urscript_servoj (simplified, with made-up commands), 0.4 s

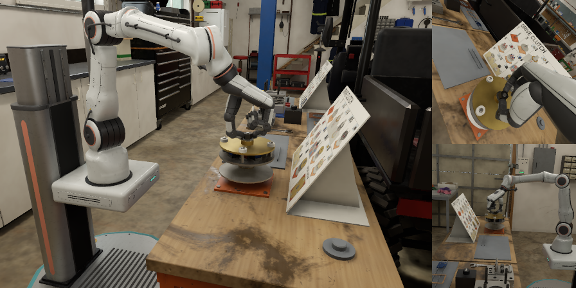R joints 24 4 97 15 72 -88, 596 -101 132, 0 0 -100, 85 53 0, 10, tips 24 44 155, 25 88 157, 9 62 100, -14 58 89, -30 58 80. Torso joints 317. Base. Camera 718 -954 419, -23 91 -33, 97 25 1
servoj([0.4148, 0.0651, 1.6941, 0.2586, 1.2530, -1.5289])
rq_move(236)
set_thumb([0.024, 0.044, 0.155])
set_index([0.025, 0.088, 0.157])
set_middle([0.009, 0.062, 0.100])
set_ring([-0.014, 0.058, 0.089])
set_little([-0.030, 0.058, 0.080])
set_torso([0.317])
set_base([0.000, 0.000, 0.0000])

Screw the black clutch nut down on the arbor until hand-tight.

servoj([0.4146, 0.0636, 1.6958, 0.2592, 1.2516, -1.5290])
rq_move(239)
set_thumb([0.008, 0.046, 0.155])
set_index([0.040, 0.085, 0.157])
set_middle([0.009, 0.062, 0.099])
set_base([0.000, 0.000, 0.0001])
